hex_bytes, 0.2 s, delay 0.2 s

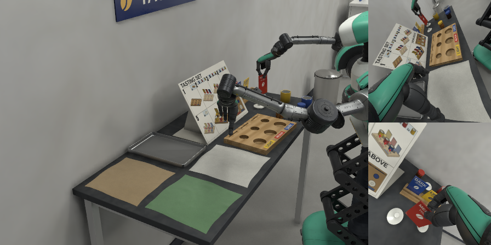R 400 691 2055, 0 100 1, -84 0 55, 0, tips 15 42 124, 17 55 125, 6 52 125, -10 43 56, -22 42 51. L 160 654 1374, 0 100 0, -16 0 -99, 96, tips 15 12 123, 21 -106 124, 4 -106 125, -13 -107 122, -28 -104 102. Base. Camera 1676, -1 42 91, 100 3 0

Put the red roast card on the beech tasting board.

9C47667EF8167FE82AFFF7F17F8805815831820800800800800800800800800800800800800800800800000800800800800800800800800800800800800800800800800800800
